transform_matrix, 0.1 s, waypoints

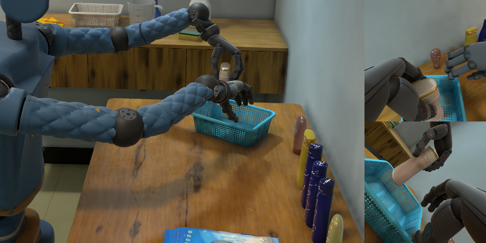R 731 161 128, 44 27 -85, 33 83 44, 50, tips 17 14 124, 27 80 125, 6 80 125, -16 80 121. L 697 284 186, -6 -40 -92, -99 13 0, 29, tips 17 -22 124, 25 -67 125, 6 -68 125, -14 -66 121. Camera 541 -1513 843, 1 91 -41, 100 0 3
right matrix: -0.832 0.332 0.444 0.731 0.479 0.834 0.274 0.161 -0.280 0.441 -0.853 0.128; gripper: 0.050; thumb: 0.017 0.014 0.124; index: 0.027 0.080 0.125; middle: 0.006 0.080 0.125; ring: -0.016 0.080 0.121
left matrix: -0.122 -0.991 -0.057 0.697 -0.908 0.135 -0.397 0.284 0.401 0.003 -0.916 0.186; gripper: 0.029; thumb: 0.017 -0.022 0.124; index: 0.025 -0.067 0.125; middle: 0.006 -0.068 0.125; ring: -0.014 -0.066 0.121

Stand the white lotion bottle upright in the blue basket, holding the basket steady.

right matrix: -0.833 0.336 0.440 0.731 0.480 0.834 0.272 0.162 -0.276 0.438 -0.856 0.128; gripper: 0.049; thumb: 0.017 0.013 0.124
left matrix: -0.125 -0.990 -0.059 0.696 -0.907 0.138 -0.397 0.285 0.401 0.004 -0.916 0.185; gripper: 0.015; thumb: 0.020 -0.048 0.116; index: 0.024 -0.053 0.121; middle: 0.006 -0.061 0.123; ring: -0.014 -0.061 0.119
